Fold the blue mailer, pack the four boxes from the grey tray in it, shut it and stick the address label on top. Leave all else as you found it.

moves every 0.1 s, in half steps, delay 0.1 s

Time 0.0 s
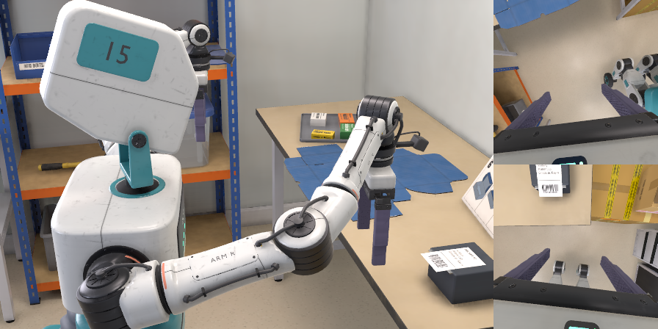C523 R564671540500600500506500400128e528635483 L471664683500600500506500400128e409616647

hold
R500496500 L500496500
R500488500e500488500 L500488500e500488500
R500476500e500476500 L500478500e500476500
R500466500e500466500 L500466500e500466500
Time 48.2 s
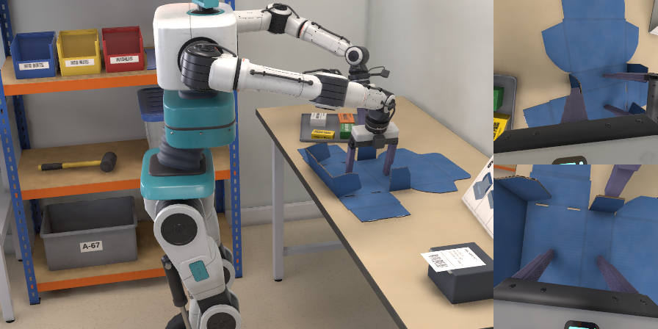C523 R592716721494597525597500523110e554626647 L596702752511594469525467409000e528615810

L511540464499500483500e507510490
L512550470500502481500e502516494
L510552474500502481500
L506544481498500487500
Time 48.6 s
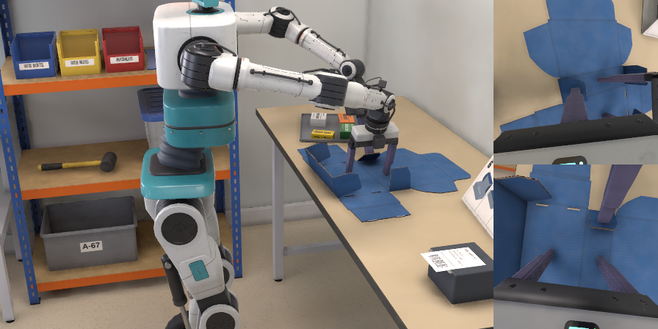C523 R592716721494597525597500523110e554625647 L598711745524592469520464409000e529618808

L504530489
L504518495
L503510499
hold
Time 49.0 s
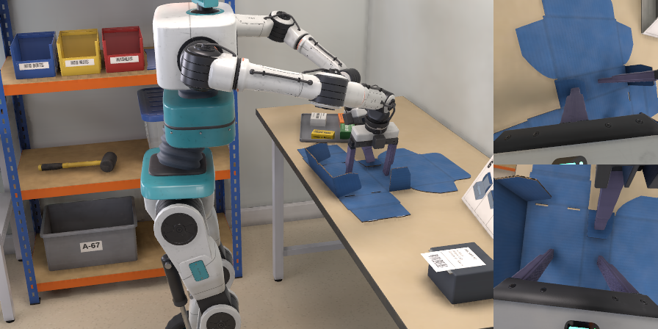C523 R592716721494597525597500523110e554626647 L598714743526591468519463409000e529620808

hold
L500478513501502509500
L496448526505508516500
L499436531511528512500
L499444529517552505514
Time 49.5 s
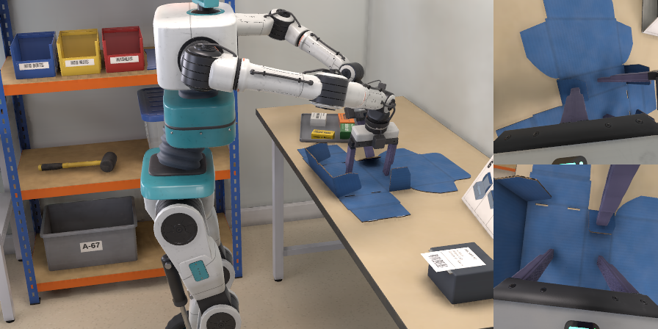C523 R592716721494597525597500523110e554625647 L597707747518594470517467407000e529616808

L499454523520562502508e517466478
R497520495500502500497 L498462518521564498529e518468476
R493502489500500500500 L497476516520566498500
R482482484498500499490 L494486511518566497540
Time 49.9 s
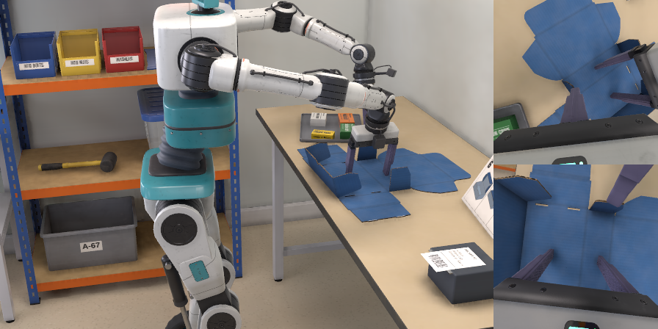C523 R592716721494596526597500524110e554625646 L596697752506598479472481406010e532610804

R464480480500498500500 L491492508516566497540
R445490481500498500494e503478457 L490496505514566496540
R440504483500496500500e500482460 L490500505514564496528
R445512489 L492502506514564496534
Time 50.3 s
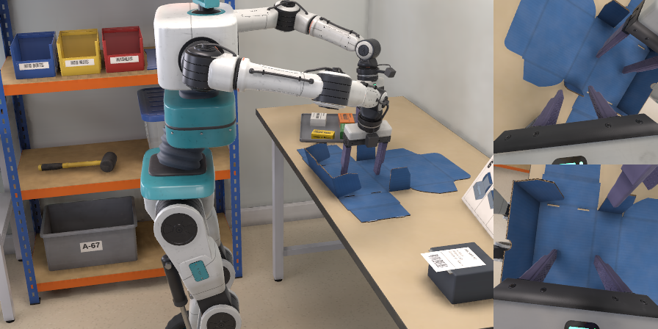C523 R582713717494597525597499525094e554621637 L595696754500599489429492430081e534609801

R468520494 L491508503514566496500e509494486
R490522499 L491518501513562498508e507496485
R500520500 L494546500509540499500e507516485
R500522500 L497568501504518499500e504532489
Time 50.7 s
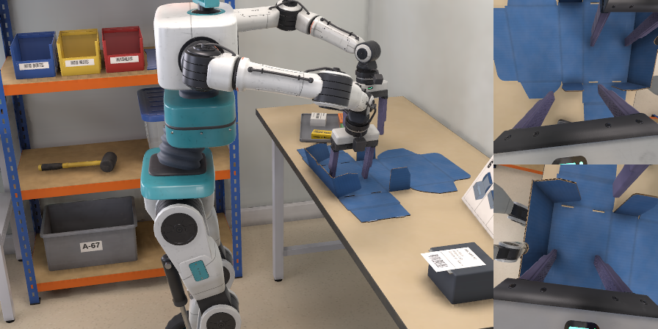C523 R577716716494597525597500526094e554622635 L593698754500600499405499469110e536610797

R500524500 L500554500
L500526500
L496508499
L490500499
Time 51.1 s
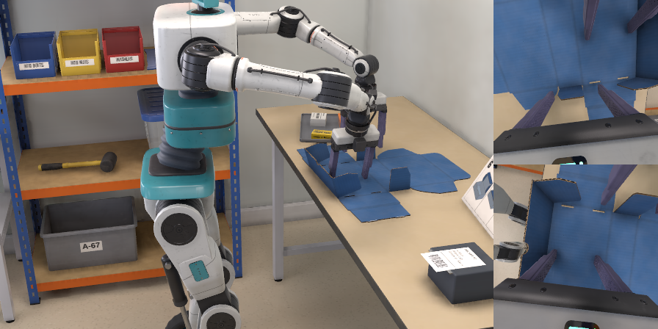C523 R577716716494597525597500526094e554622635 L592708754500600500404500473110e536614797

L484490497
L478482495
L475476492499500502500
L470478488498500506500
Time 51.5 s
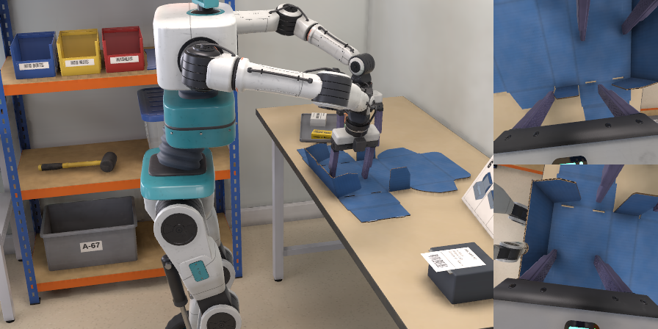C523 R577716716494597525597500526094e554622635 L588704754501600500404501473111e534611800

L466480489497500510500
L461486490496500513500
L456494488496500518500
L454498487496500518500e499494502
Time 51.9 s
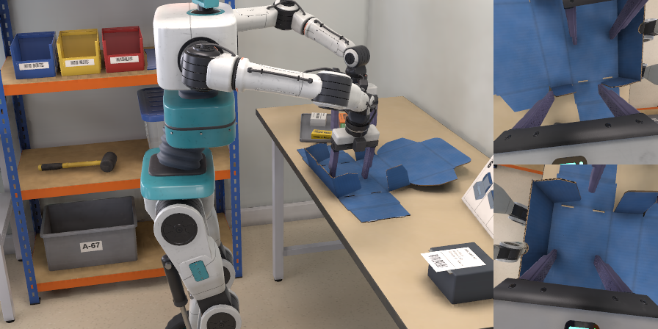C523 R577716716494597525597500526094e554622635 L584699752499600499404498472111e533609802

L449504488
L447512488
L447518488
L451524489499502510500
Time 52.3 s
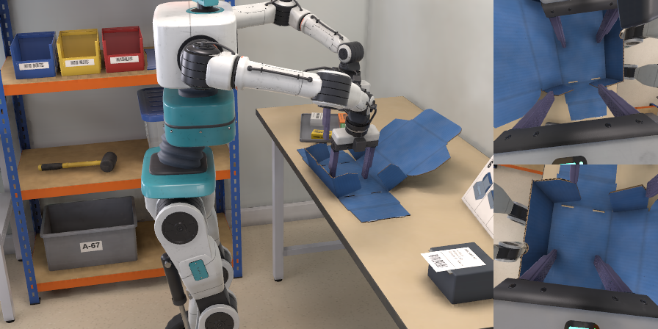C523 R577716716494597525597500526094e554621636 L575695749496600498404496472111e531606805

L466532494501502503500
L482536498504500495500
L489536503502500501500
L492532504499500508491
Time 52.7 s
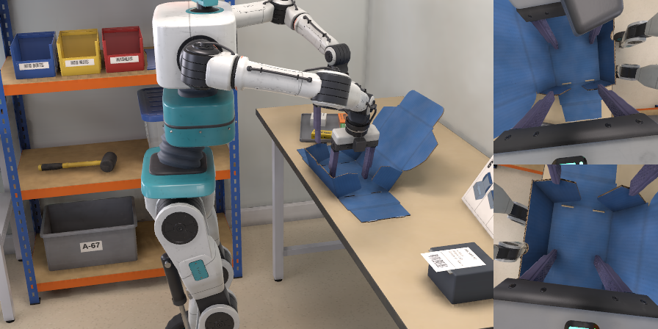C523 R577716716494597525597500526094e554621636 L570697748504600500404504472110e530605807

L492532504
L491534503498502514477
L490538505
L492538504498500512482
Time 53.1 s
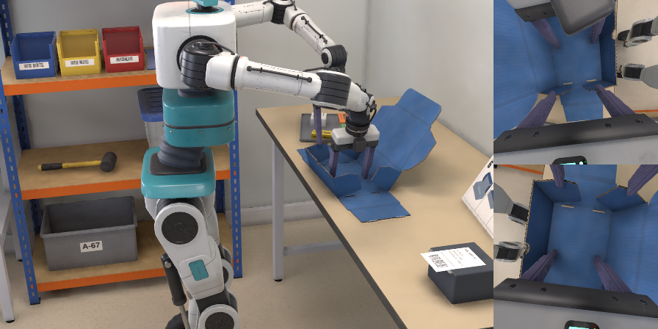C523 R577716716494597525597500526094e554621636 L570698748504600500404504473086e530606807

L494540505
L494538506499500510489
L492538506
R499516497 L494534506499500510495
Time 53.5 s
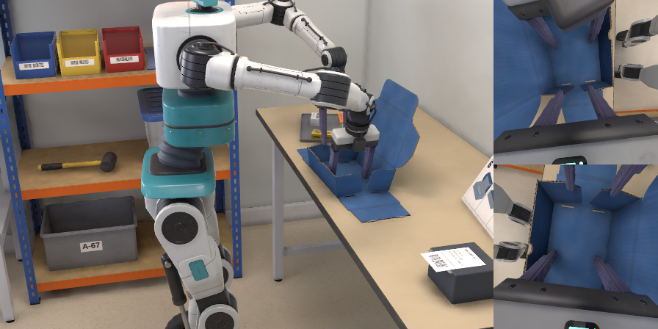C523 R577716716494597525597500526094e554621636 L570699747504600500404504473059e530606807

R500480494
R500436485499504502478
R513408471497518503500
R518412451492534506460
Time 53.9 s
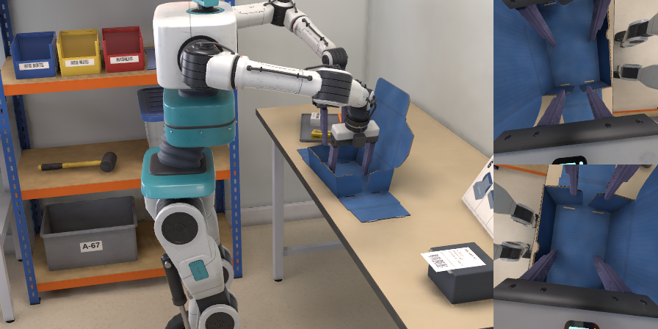C523 R577706713494597525597500523094e554615630 L569699747502600499404502473053e530607807

R520428437489550509460e492442453 L496530505e506514495
R522446425488558511460e489448457 Le506508495
R525472415486562510473
R528492412486564506469
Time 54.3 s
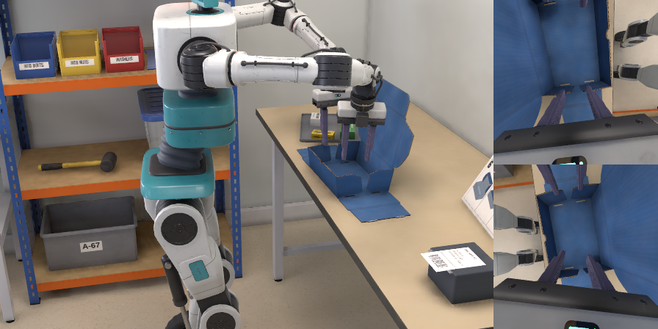C523 R581691698497598519599506484054e552604619 L569699747502600499404502473053e530606807

R528504410486564506500
R529508408484566505460e484482465
R530508407484566503472e486480472
R530508411484564503489
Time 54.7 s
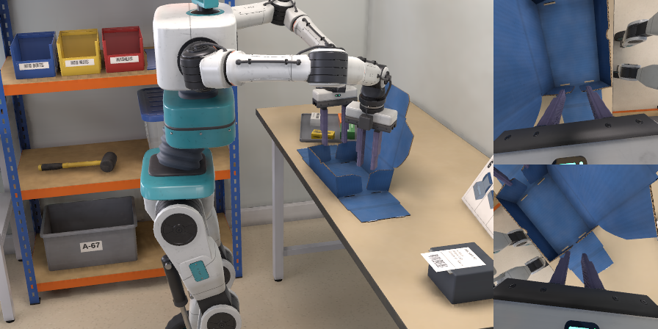C523 R586692678501600508578505438011e548600611 L569699747502600499404502473053e530606807

R532520412486558504500
R534534412487550502495
R532556420490540499500
R527570433494528498500
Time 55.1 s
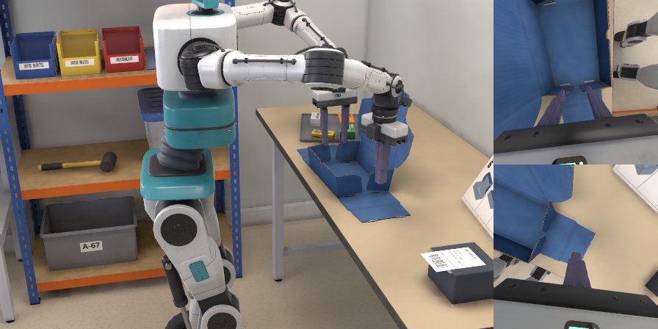C523 R593697658501600499546499411000e546603607 L569699747502600499404502473053e530606807

R519568454496514499500e501526498
R514556477498506499500
R508532494
R503512499
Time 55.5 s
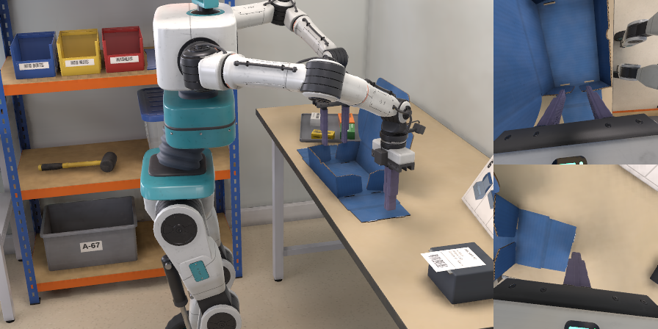C523 R596710650501600497536497407000e547608607 L569699747502600499404502473053e530606807

hold
hold
L496532507501500504496
L496534507501500504490
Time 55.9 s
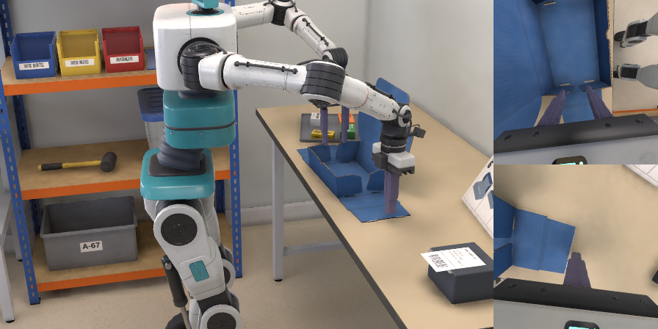C523 R596710649501600496537496407000e547608607 L569699747502600499404502473053e530606807

L494534506
L494534506500498506484
L495530503
L495526503501500504496
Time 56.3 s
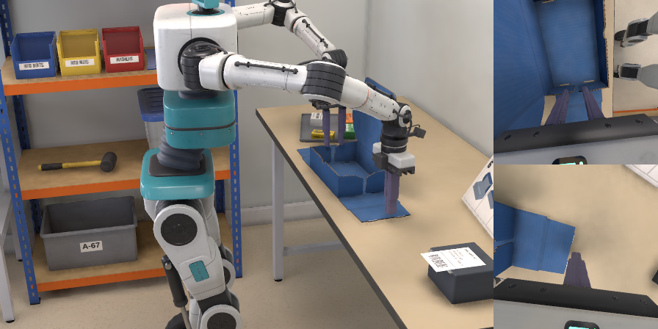C523 R596710650501600496537496407000e547608607 L569701748502600499404502473035e530607807

hold
L495524503
hold
L493526502
hold
L493524502501498504503
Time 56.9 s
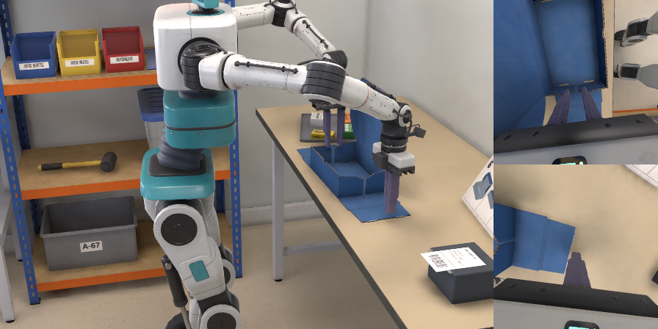C523 R596710650501600496537496407000e546608607 L569701748502600500404502473029e530607807

L495524503501498504503
L495524503499500504503
L495524503499500504503
L495524503499500504503
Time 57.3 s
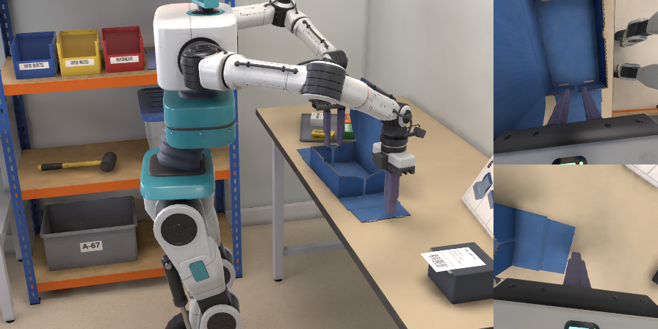C523 R596710650501600496537496407000e546608607 L569701748502600500404501473030e530607807

hold
hold
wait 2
R503524499 L493526502501500504503
R503544497 L495526503501500504503
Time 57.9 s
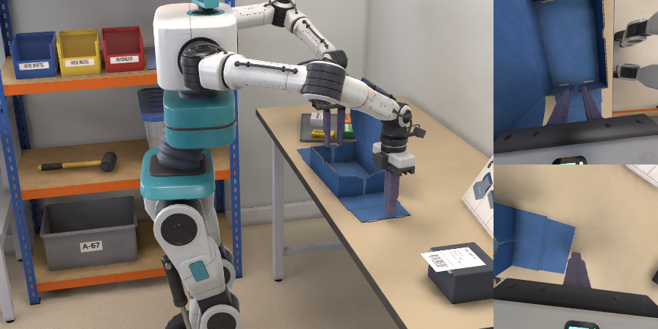C523 R596710650501600497537496407000e547609607 L569701748501600499404501473030e530607807

R501544496 L495526503501500504503
R502528501 L495526503501500503503
R498514512 L495526503499500502503
R497510522 L495526503499500504503
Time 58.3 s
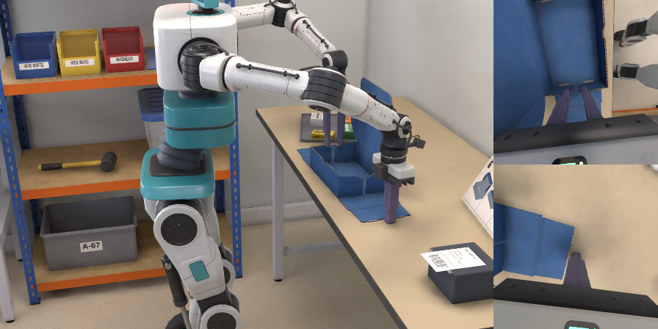C523 R596717649501600496536496407000e547613608 L569701748502600500404502473031e530607807

R494508525 L495526503501500504503
R495506522503498499500 L496526501501500504497
R499504510509498486500
R499500510515500473500e475482452
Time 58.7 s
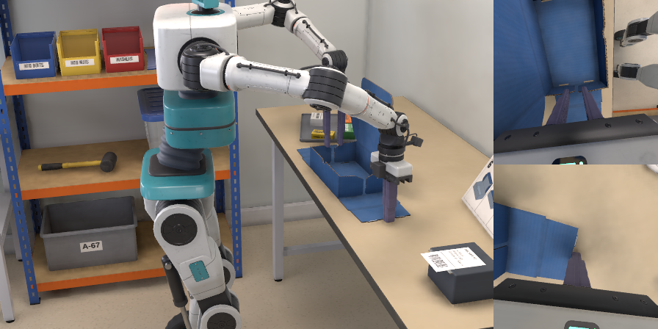C523 R596717651504600495537494407000e546612607 L569701748501600500404501473032e530607807

R499498510517500466500e469482444 L493526502499500504507
R499498510517500467500e463504444 Le502512501
R498496512510514480500e472520462
R496496511505526497500
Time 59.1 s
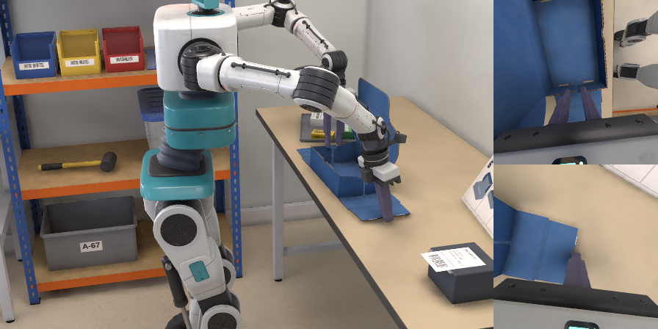C523 R596716651528596505533495406000e540612596 L569702748501600500404501473027e530607807

R497494510500520515500
R498490508496510526500
R497482510494502532500
R498476514494496534500
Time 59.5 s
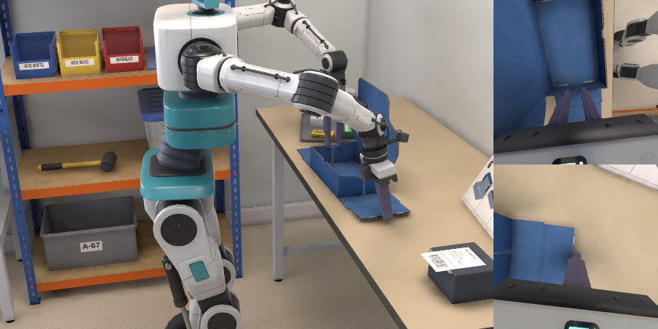C523 R595714651517599499521495402000e544611602 L569702748501600500404501473027e530607807

R496470518496494526500
R497468522502496515500
R496468526508496509500
R495470530515496505500
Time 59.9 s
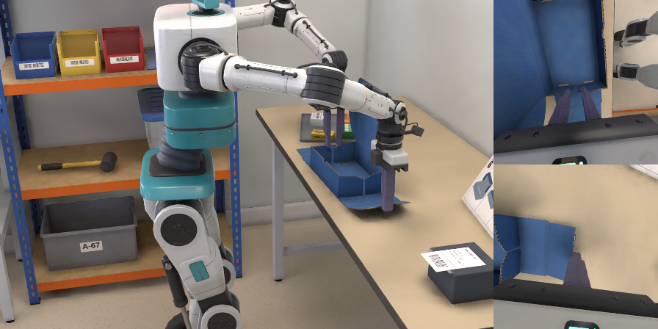C523 R594708654501600497525497403000e546610606 L569702748501600500404501473027e530607807

R490478539522496505500
R486484546525498506514e492498485
R485480541523500507509e490498484
R484472537521500507518e491498482
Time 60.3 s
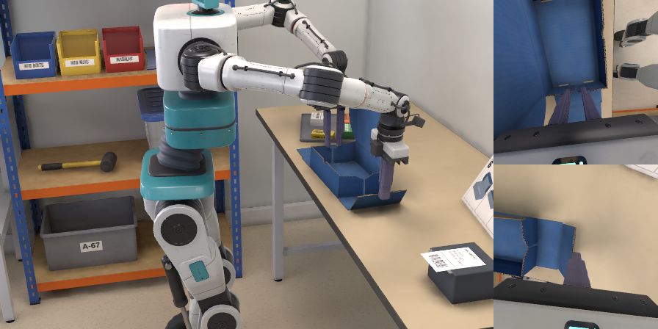C523 R592702661497599512527512404000e544609603 L569702748501600500404501473027e530607807

R487466534521500507500
R492462533521500507516
R490468539517498505500
R490476545515498505523
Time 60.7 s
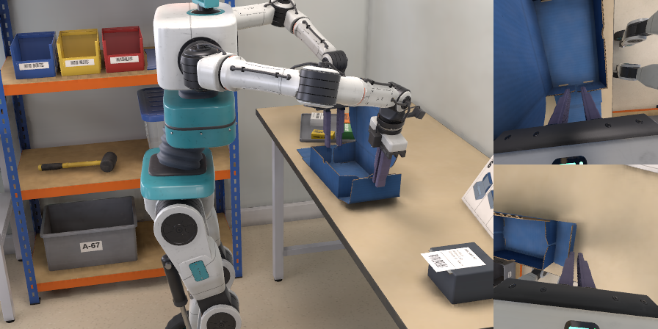C523 R590695668493596526526527407028e543609600 L568702748501600499404501473027e530607807

R489480547515500505500
R490484545515500505511
R491494548511500504500
R491508549510500503510
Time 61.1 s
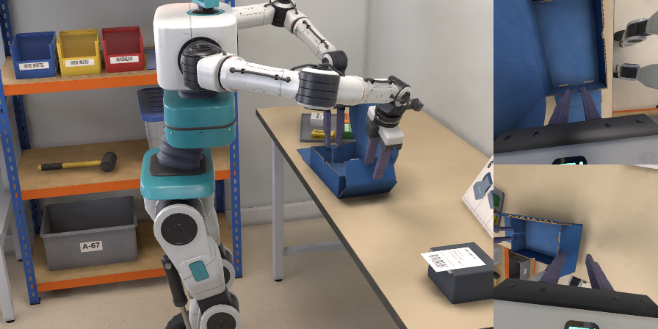C523 R587690678490593536526538411052e543610602 L569702748501600500404501473027e530607807

R490512551510500503500e511508518
R489516549508500502506
R491526543
R490536539502500501493
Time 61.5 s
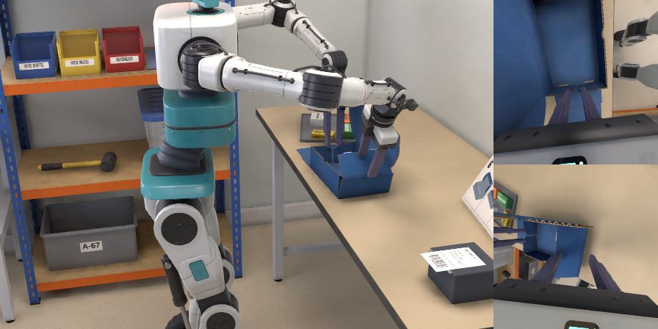C523 R584693688488590542525543413068e546613606 L569702748501600499404501473027e530607807

R492544533498500499500
R495546523494500500482
R499542510482500496500
R500540500469500492486
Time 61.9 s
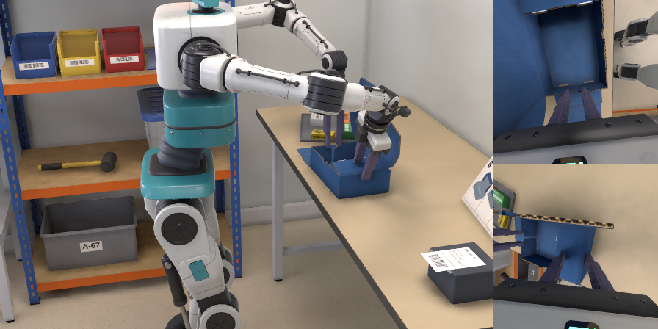C523 R583700694489591540525542413050e548616610 L569701748502600500404501473027e530607807

R501534496463500490500e525470560
R500534500463498490490
R501532492463500490500
R500528494467500492500
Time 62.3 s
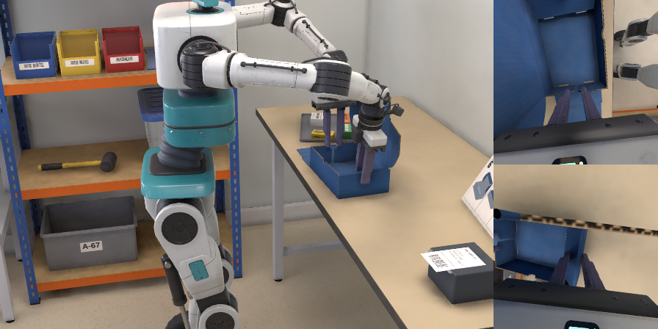C523 R584706692497599512527512404029e554609625 L569701748502600500404501473028e530607807

R500528494480500496500 L495524503
R502524494494500500500
R502520494
R503514497500500500492
